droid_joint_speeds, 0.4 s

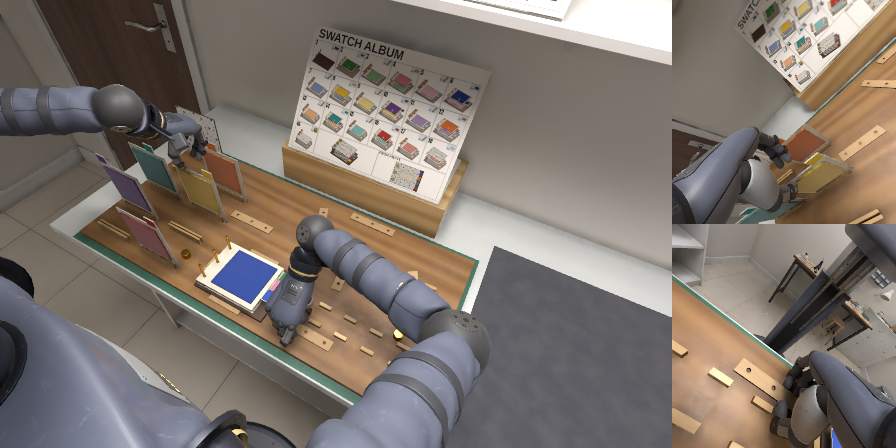R joints 63 15 -90 85 99 -94 -110, 367 -25 8, 0 0 -100, -100 -1 0, 9, tips 18 29 106, 18 62 108, 7 44 72, -10 40 64, -22 39 57. L joints 94 74 -98 123 52 -69 54, 511 337 203, 3 17 -98, -100 0 -3, 26, tips 15 -27 124, 23 -68 125, 6 -67 126, -10 -41 66, -21 -39 59. Torso joints 707. Base. Camera 92 -241 748, 58 29 -76, 48 -87 3

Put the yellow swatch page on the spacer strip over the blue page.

[0.03, 0.03, 0.08, 0.07, 0.06, 0.02, 0.21, 1.00, -0.003, 0.005, -0.002, 0.001, -0.006, -0.004, 0.000, 0.000, -0.011, 0.000, 0.001, -0.011, 0.001, 0.002, -0.006, 0.00, 0.00, 0.00, 0.00, 0.00, 0.00, 0.00, 0.73, 0.000, 0.000, 0.000, 0.000, 0.000, 0.000, 0.000, 0.000, 0.000, 0.000, 0.000, 0.000, 0.000, 0.000, 0.000, 0.000, 0.000, 0.000, 0.000]
